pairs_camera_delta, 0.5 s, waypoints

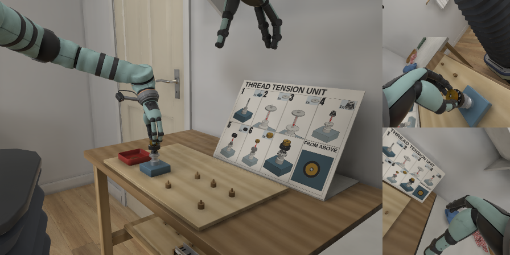R 95 -146 522, 0 97 24, 94 -9 34, 81, tips 13 -10 103, 18 89 104, 3 89 105. L -111 36 904, 4 97 25, -49 -20 85, 19, tips 13 -24 105, 20 -55 105, 5 -54 105. Base. Camera 367, -1 -97 -24

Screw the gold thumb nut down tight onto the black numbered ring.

R: position x=+0 y=+0 z=-1 rotation rx=+0.1 ry=+0.0 rz=+0.0 | L: position x=+0 y=+0 z=-1 rotation rx=+0.4 ry=+56.1 rz=+13.8 grip=-15 thumb thumb_x=+1 thumb_y=-13 thumb_z=-4 index index_x=-1 index_y=+5 index_z=-1 middle middle_x=+0 middle_y=+6 middle_z=-2 | base forward=+0 left=+0 turn_left=+0.0
